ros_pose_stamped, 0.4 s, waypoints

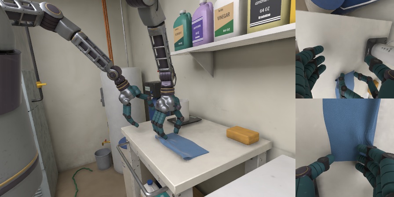R 737 -409 29, -3 2 -100, -70 71 3, 72, tips 0 -49 230, 37 51 234, 0 51 234, -37 51 234. L 813 -211 110, 33 -33 -88, 63 -62 47, 139, tips 0 86 232, 37 -82 235, 0 -82 235, -37 -82 235. Camera -175 -634 424, 92 35 -18, 34 -94 -9
right_pose: {position: {x: 0.7367, y: -0.4089, z: 0.0289}, orientation: {x: 0.380, y: -0.925, z: -0.014, w: 0.009}}
right_gripper: {position: 0.0717}
right_thumb: {thumb_x: 0.0000, thumb_y: -0.0486, thumb_z: 0.2300}
right_index: {index_x: 0.0368, index_y: 0.0511, index_z: 0.2339}
right_middle: {middle_x: 0.0000, middle_y: 0.0514, middle_z: 0.2339}
right_ring: {ring_x: -0.0368, ring_y: 0.0512, ring_z: 0.2339}
left_pose: {position: {x: 0.8128, y: -0.2107, z: 0.1098}, orientation: {x: 0.897, y: 0.372, z: 0.090, w: 0.223}}
left_gripper: {position: 0.1395}
left_thumb: {thumb_x: 0.0000, thumb_y: 0.0856, thumb_z: 0.2320}
left_index: {index_x: 0.0368, index_y: -0.0824, index_z: 0.2349}
left_middle: {middle_x: 0.0000, middle_y: -0.0821, middle_z: 0.2349}
left_ring: {ring_x: -0.0368, ring_y: -0.0822, ring_z: 0.2349}

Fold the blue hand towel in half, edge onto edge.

right_pose: {position: {x: 0.7361, y: -0.4074, z: 0.0263}, orientation: {x: 0.380, y: -0.925, z: -0.013, w: 0.010}}
right_gripper: {position: 0.0823}
right_thumb: {thumb_x: 0.0000, thumb_y: -0.0572, thumb_z: 0.2324}
right_index: {index_x: 0.0369, index_y: 0.0536, index_z: 0.2350}
right_middle: {middle_x: 0.0000, middle_y: 0.0536, middle_z: 0.2349}
right_ring: {ring_x: -0.0369, ring_y: 0.0535, ring_z: 0.2349}
left_pose: {position: {x: 0.8130, y: -0.2106, z: 0.1091}, orientation: {x: 0.899, y: 0.368, z: 0.090, w: 0.220}}
left_gripper: {position: 0.1389}
left_thumb: {thumb_x: 0.0000, thumb_y: 0.0847, thumb_z: 0.2324}
left_index: {index_x: 0.0369, index_y: -0.0819, index_z: 0.2348}
left_middle: {middle_x: 0.0000, middle_y: -0.0822, middle_z: 0.2348}
left_ring: {ring_x: -0.0369, ring_y: -0.0820, ring_z: 0.2349}
